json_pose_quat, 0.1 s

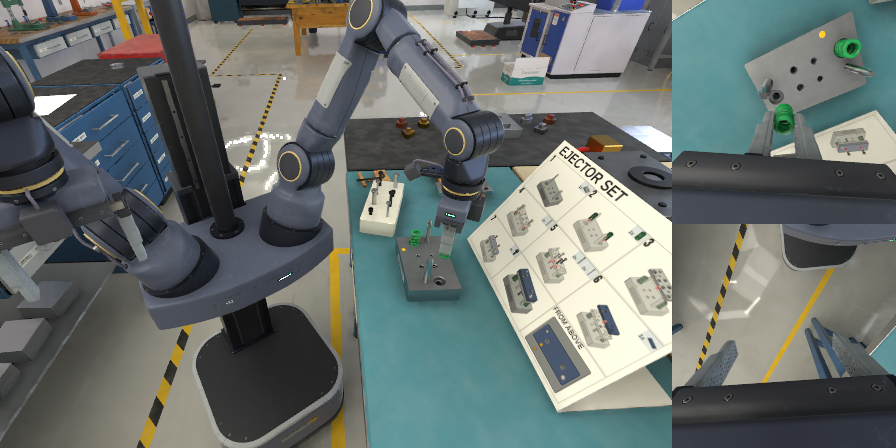R 302 -242 281, 0 0 -100, 0 100 0, 110. L 422 311 131, -1 0 -100, -47 88 1, 21. Base. Camera 738 -148 589, -66 42 -62, 55 83 -2
{"right": {"position": [0.302, -0.242, 0.281], "rotation": [0.001, 0.000, -1.000, 0.000], "gripper": 0.110}, "left": {"position": [0.422, 0.311, 0.131], "rotation": [0.002, 0.244, -0.970, -0.002], "gripper": 0.021}, "base": [0.000, 0.000, 0.000]}

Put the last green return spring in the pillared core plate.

{"right": {"position": [0.303, -0.242, 0.280]}, "left": {"position": [0.428, 0.302, 0.097], "rotation": [0.002, 0.241, -0.971, 0.001], "gripper": 0.000}}
